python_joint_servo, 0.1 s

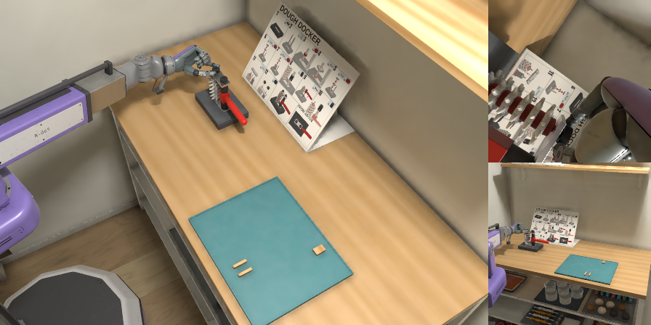R joints -9 78 118 -95 -32 17, 820 -25 154, 48 -86 -16, 87 49 0, 5, tips 14 29 122, 15 66 123, 7 32 70, -8 29 65, -17 31 57. Torso joints 708. Base. Camera 27 -942 1172, 45 44 -78, 70 -71 0
arm.servo_j([-0.156, 1.358, 0.118, -1.666, -0.564, 0.295])
arm.gripper.move(0.005)
arm.move_thumb(0.014, 0.029, 0.122)
arm.move_index(0.015, 0.066, 0.123)
arm.move_middle(0.007, 0.032, 0.070)
arm.move_ring(-0.008, 0.029, 0.065)
arm.move_little(-0.017, 0.031, 0.057)
torso.move(0.708)
base.move(0.000, 0.000, 0.000)

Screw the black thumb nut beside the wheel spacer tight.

arm.servo_j([-0.156, 1.358, 0.118, -1.663, -0.568, 0.293])
arm.gripper.move(0.008)
arm.move_thumb(0.014, 0.026, 0.122)
arm.move_index(0.015, 0.068, 0.123)
arm.move_middle(0.007, 0.031, 0.070)
arm.move_ring(-0.008, 0.028, 0.065)
arm.move_little(-0.015, 0.031, 0.057)
